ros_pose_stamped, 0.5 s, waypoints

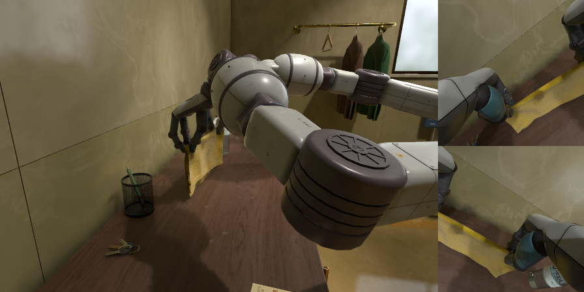R 837 428 162, 4 2 -100, 81 58 4, 0, tips 22 42 154, 32 61 155, 7 61 153. L 705 605 160, 3 2 -100, -81 -58 -4, 0, tips 13 -49 151, 26 -65 155, 5 -71 154. Camera 22 978 387, 79 -55 -28, -57 -82 0
right_pose: {position: {x: 0.8367, y: 0.4280, z: 0.1624}, orientation: {x: 0.457, y: 0.889, z: 0.017, w: 0.013}}
right_gripper: {position: 0.0000}
right_thumb: {thumb_x: 0.0220, thumb_y: 0.0420, thumb_z: 0.1535}
right_index: {index_x: 0.0320, index_y: 0.0612, index_z: 0.1545}
right_middle: {middle_x: 0.0069, middle_y: 0.0609, middle_z: 0.1529}
left_pose: {position: {x: 0.7047, y: 0.6048, z: 0.1602}, orientation: {x: -0.890, y: 0.456, z: -0.011, w: 0.016}}
left_gripper: {position: 0.0000}
left_thumb: {thumb_x: 0.0128, thumb_y: -0.0493, thumb_z: 0.1515}
left_index: {index_x: 0.0260, index_y: -0.0650, index_z: 0.1552}
left_middle: {middle_x: 0.0048, middle_y: -0.0706, middle_z: 0.1537}

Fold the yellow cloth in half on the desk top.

right_pose: {position: {x: 0.7895, y: 0.3918, z: 0.1052}, orientation: {x: 0.451, y: 0.892, z: 0.015, w: 0.009}}
right_thumb: {thumb_x: 0.0244, thumb_y: 0.0728, thumb_z: 0.1417}
right_index: {index_x: 0.0280, index_y: 0.0413, index_z: 0.1459}
right_middle: {middle_x: 0.0070, middle_y: 0.0552, middle_z: 0.1496}
left_pose: {position: {x: 0.6553, y: 0.5699, z: 0.1048}, orientation: {x: -0.890, y: 0.456, z: -0.011, w: 0.016}}
left_thumb: {thumb_x: 0.0238, thumb_y: -0.0752, thumb_z: 0.1415}
left_index: {index_x: 0.0282, index_y: -0.0441, index_z: 0.1464}
left_middle: {middle_x: 0.0060, middle_y: -0.0619, middle_z: 0.1500}
